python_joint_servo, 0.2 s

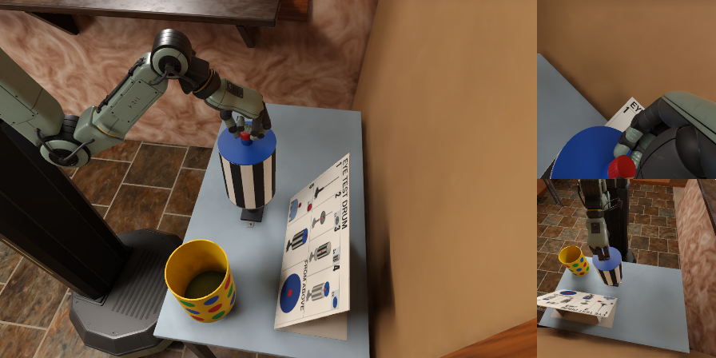R joints -23 9 123 -2 -94 3, 542 205 1129, 1 0 -100, 95 32 0, 21, tips 20 35 148, 31 75 150, 8 75 150, -13 49 71. Torso joints 842. Camera 760 -339 1715, -17 57 -80, 96 27 -1
arm.servo_j([-0.396, 0.153, 2.145, -0.041, -1.648, 0.048])
arm.gripper.move(0.021)
arm.move_thumb(0.020, 0.035, 0.148)
arm.move_index(0.031, 0.075, 0.150)
arm.move_middle(0.008, 0.075, 0.150)
arm.move_ring(-0.013, 0.049, 0.071)
torso.move(0.842)

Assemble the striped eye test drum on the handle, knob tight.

arm.servo_j([-0.402, 0.152, 2.145, -0.055, -1.648, 0.066])
arm.gripper.move(0.006)
arm.move_thumb(0.022, 0.053, 0.143)
arm.move_index(0.030, 0.068, 0.148)
arm.move_middle(0.007, 0.066, 0.147)
arm.move_ring(-0.013, 0.050, 0.068)
